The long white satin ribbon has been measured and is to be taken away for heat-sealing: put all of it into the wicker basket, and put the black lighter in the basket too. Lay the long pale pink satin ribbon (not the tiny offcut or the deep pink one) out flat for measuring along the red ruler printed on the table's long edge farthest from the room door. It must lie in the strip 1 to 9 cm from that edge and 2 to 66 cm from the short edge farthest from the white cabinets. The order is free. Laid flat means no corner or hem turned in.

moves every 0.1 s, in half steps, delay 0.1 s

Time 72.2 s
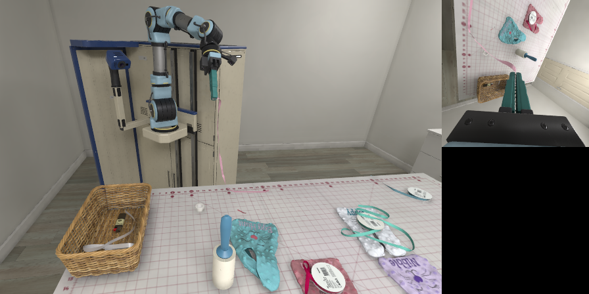C525 R494542441510577436529437428002e427481547

hold
hold
R492504501
R484510498500500498500
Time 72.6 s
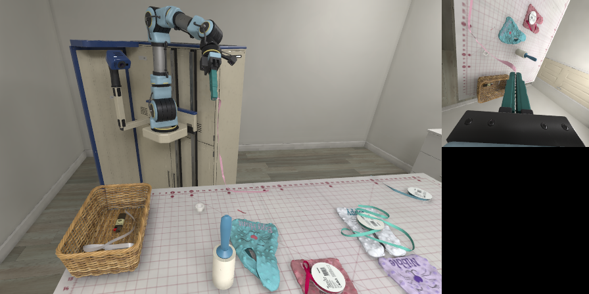C525 R494542441510577436529437428002e427481547

R473518494500502496500
R465526493
R455536490502504496500
R447540489501504494500
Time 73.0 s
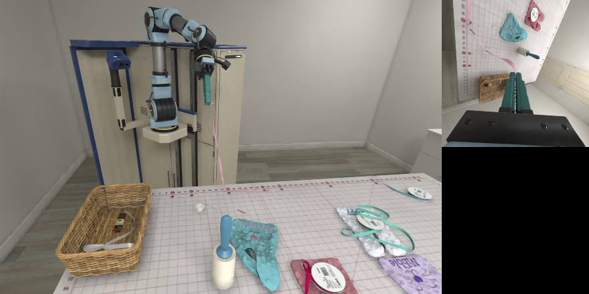C525 R487547440510576436527436428002e425481549

R441544488500504496500
R439546488500504496500
R440546486501504494500
R439546488501504494500
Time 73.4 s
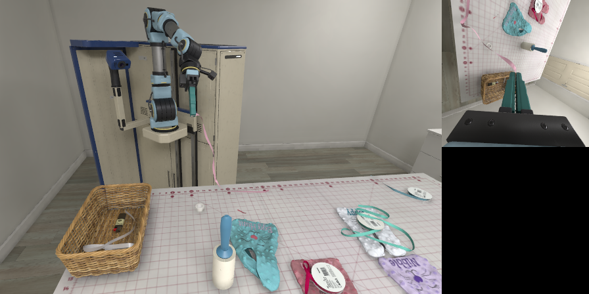C525 R475557437511576436522435427002e423481551

R441546488500504496500
R441546488500504496500
R441550490502504498500
R441550492504504498500
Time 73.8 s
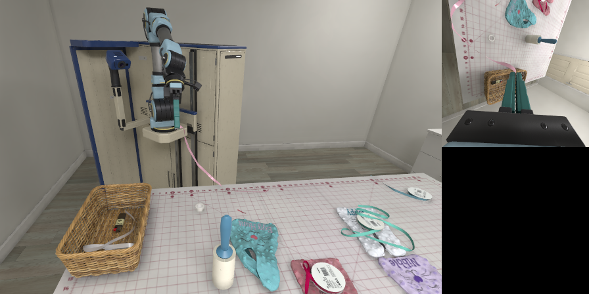C525 R462568434512576436517435426002e423481550

R441552492504504498500
R443554491504504500500
R445554493504502500500
R445554493504502500500
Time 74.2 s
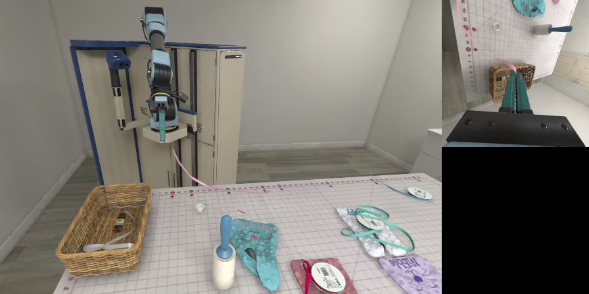C525 R449580432511578438515437424002e423481545

R451548495504504500500
R457544496504504502500
R464536497504502502500
R474526496
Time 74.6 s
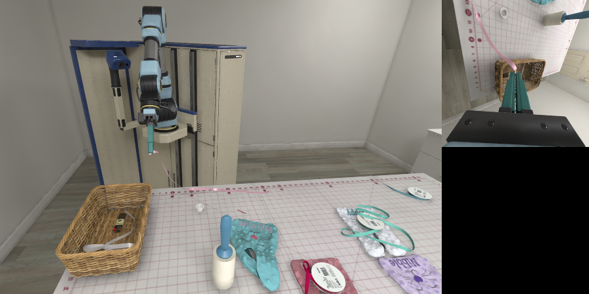C525 R439590431510580440513439422002e424481537

R480520496502500500500
R482518498502500500500
R484516498502500500500
R486514497
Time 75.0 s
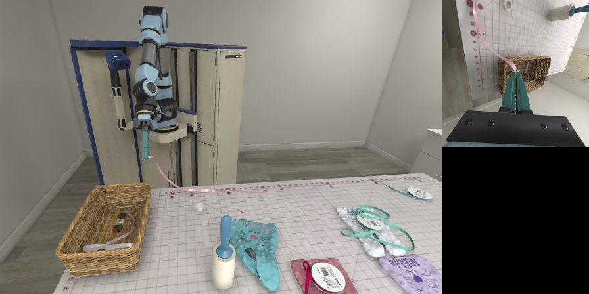C525 R434595430509581442513441420002e426481533

R492508499
hold
hold
hold
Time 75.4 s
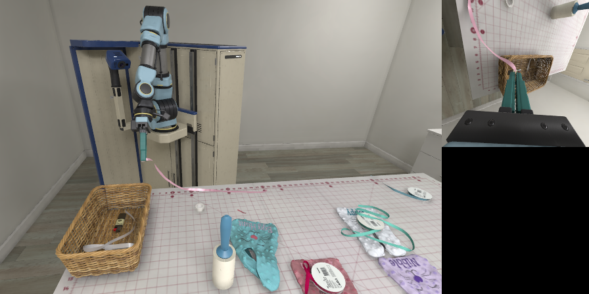C525 R433596430509581442513441420002e428481531

hold
hold
hold
hold
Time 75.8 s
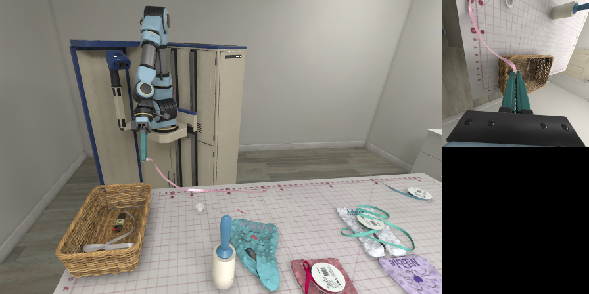C525 R433596430509581442513441420002e428481531

hold
hold
hold
hold
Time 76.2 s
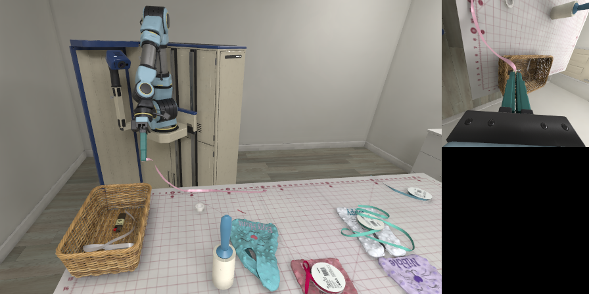C525 R433596430509581442513441420002e428481531

hold
hold
R492510501
R482522500
R474532498502502500500
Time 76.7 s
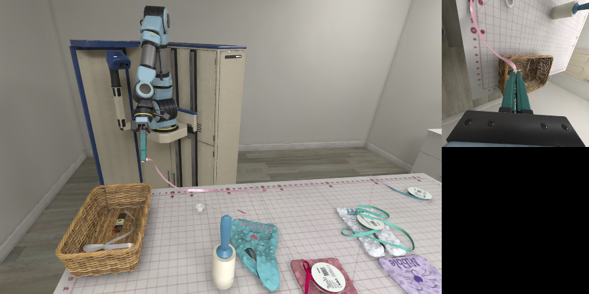C525 R432597430509581442513441420002e429481530

R466542499
R460550500502500500500
R456552500
R454554500
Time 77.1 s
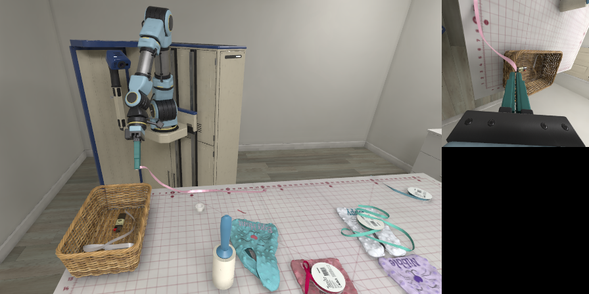C525 R425606430509582443512443419002e434483520

R454554500
R458552500
R462548500498500500500
R464542501
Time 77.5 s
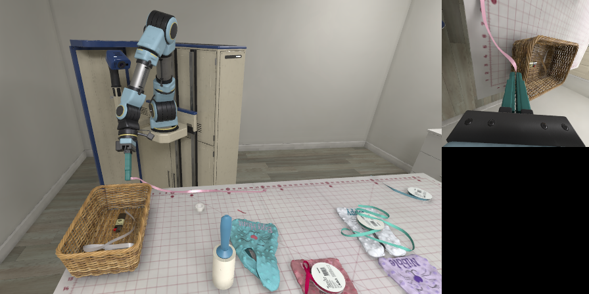C525 R416618430509582443512443419002e440490503

R466540503496500500500
R468538501494500499500
R470538501494500499500
R470536503494500499500
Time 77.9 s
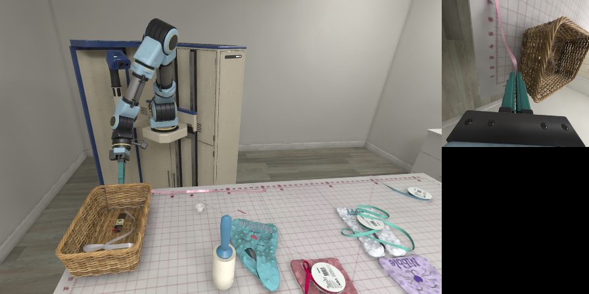C525 R408627430509580441512440421002e442498487

R472534503492500499500
R476528500
R482520502496500500500
R490510503
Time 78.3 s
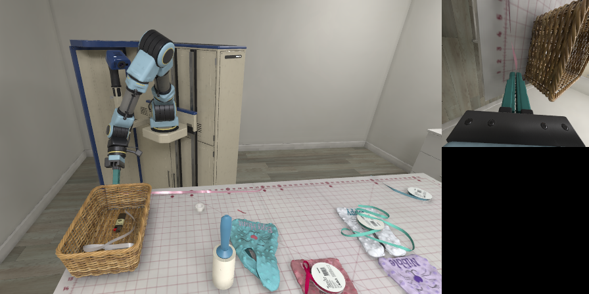C525 R402635430510577437512436424002e440508475

hold
hold
hold
R500498500500500498514
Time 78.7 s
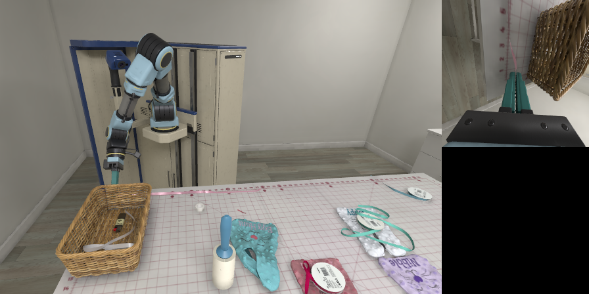C525 R401637430509577436512436424002e439510472

R500498500500500498512
hold
hold
hold
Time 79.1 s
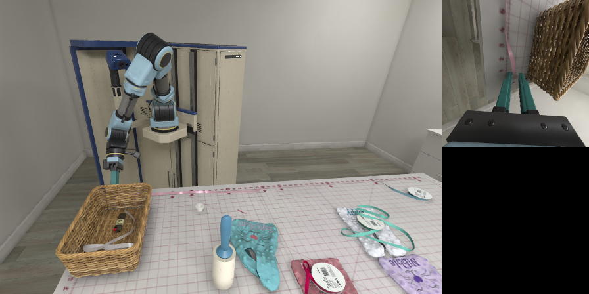C525 R401636430510577436512436424014e439510472

R490498499
R478496498
R472490499502500502500
R474484500506500501500
R482470506514500501500
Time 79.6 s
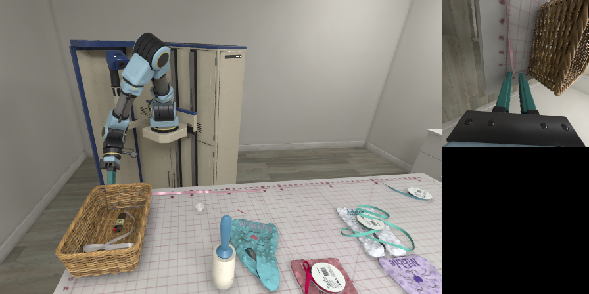C525 R397636429510577437512436424014e437509472

R491452511522500502500e505442570
R502440522529500505500
R509436533533500507500e515436597
R518436546535500507500e529448592
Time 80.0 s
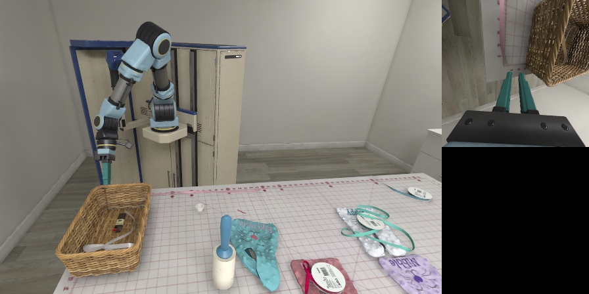C525 R395627432508586449513449415014e437499486

R528442558535500505500e542464582
R536446565535500505500e540472583
R541448570535500507500e526472586
R543448570535500505500e510474583
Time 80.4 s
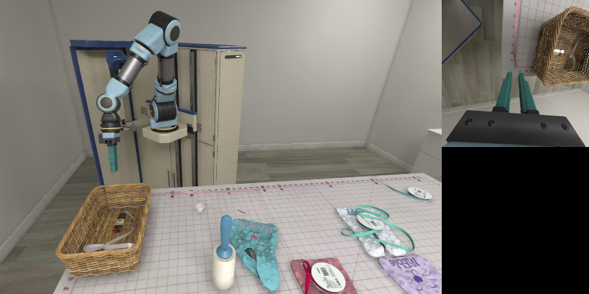C525 R401613443505596472515471405014e443489506

R541450568535500505500e507480574
R534458561529502505500e499486558
R524470544520502504500e486488542
R515482527514500501500e482492524
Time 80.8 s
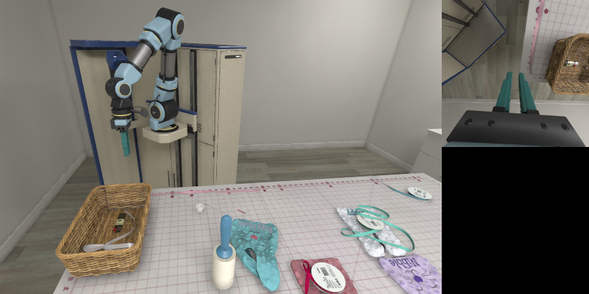C525 R409603457501600493515493401014e444484523

R505492514e491498509
hold
R500498502
hold
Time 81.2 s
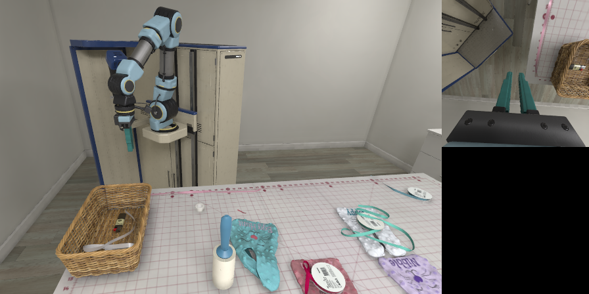C525 R411601461500600500515499401014e441483526

R500492504502500500514e459492516
R501482506e398484544
R499470510500500500532e359488562
R497462510e369500561
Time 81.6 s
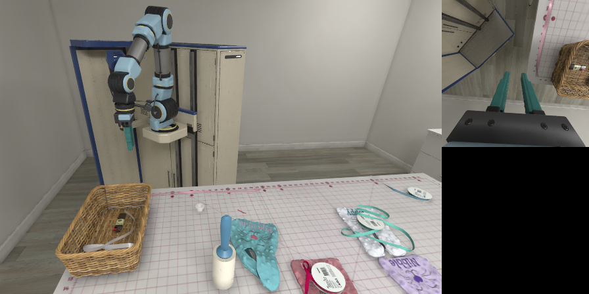C525 R411598462500600500515500401030e431482530

R497458512500500500534e409506553
R497458514e448506545
R497462514500500500528e471504537
R497468510e483502528
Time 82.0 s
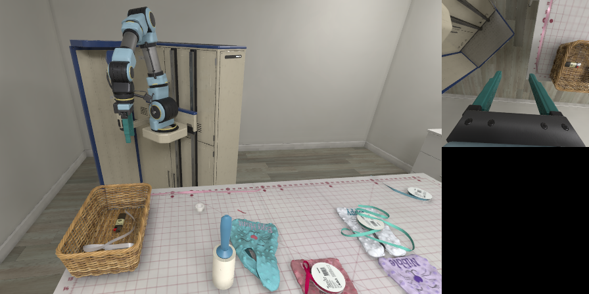C525 R411590464500600500515500401066e409482542

R499478508e490502517
R500490504
hold
hold
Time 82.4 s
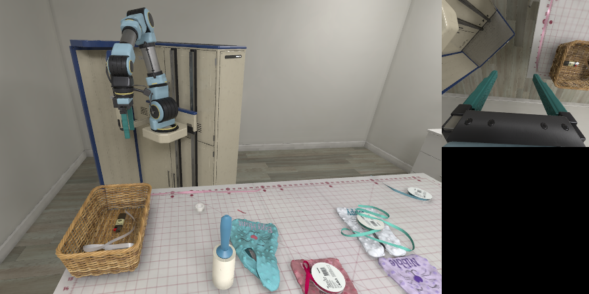C525 R410586466500600500515500401080e406483546

hold
hold
hold
hold
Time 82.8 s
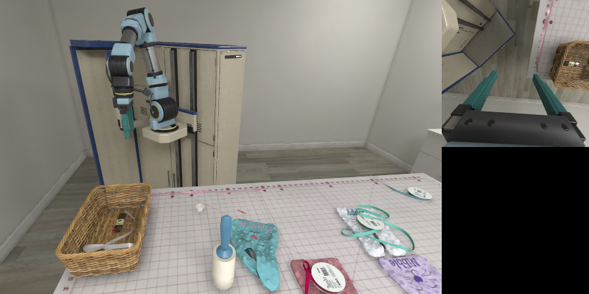C525 R410586465500600500515500401080e407483546

hold
hold
hold
hold
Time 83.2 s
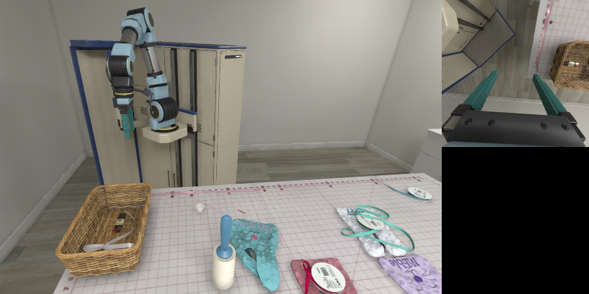C525 R410586465500600500515500401080e407483546

done
